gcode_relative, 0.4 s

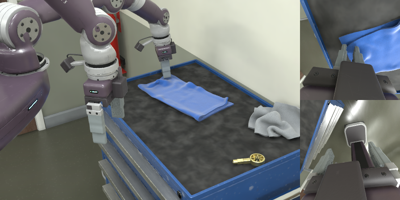R 344 64 225, 0 0 -100, 0 -100 0, 94. L 284 721 31, 7 5 -100, 42 -91 -2, 20. Camera 685 -619 708, -29 82 -49, 95 30 -6

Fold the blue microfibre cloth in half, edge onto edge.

T2 G91 G1 X-2.8 Y-0.7 Z-9.1 A-0.4 B0.4 C0.0 S19.9
